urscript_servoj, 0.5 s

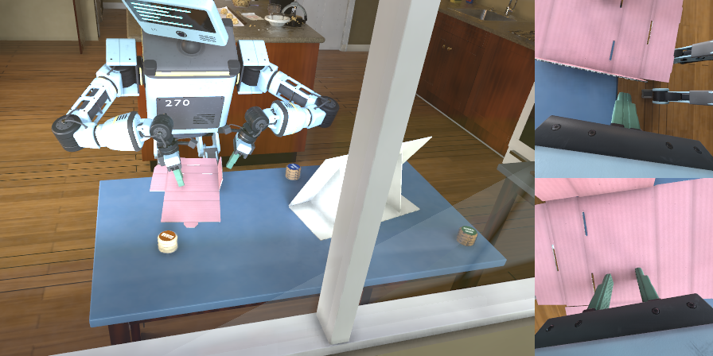R joints 96 34 -72 117 75 -87 -12, 435 -72 16, 0 26 -97, 100 0 0, 40. L joints 95 52 -75 132 83 -73 -22, 367 117 22, -6 -42 -91, -99 15 0, 0. Torso joints 330. Base. Camera 1790 -167 882, -81 25 -53, 24 97 8
servoj([1.6825, 0.5993, -1.2610, 2.0465, 1.3108, -1.5147, -0.2088]) # right
rq_move(163) # right
servoj([1.6655, 0.9071, -1.3076, 2.3054, 1.4479, -1.2661, -0.3899]) # left
rq_move(255) # left
set_torso([0.330])
set_base([0.000, 0.000, 0.0000])

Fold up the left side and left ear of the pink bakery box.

servoj([1.6749, 0.5994, -1.2672, 2.0455, 1.3053, -1.5096, -0.2117]) # right
rq_move(162) # right
servoj([1.6870, 0.8725, -1.3175, 2.3130, 1.4328, -1.3088, -0.3401]) # left
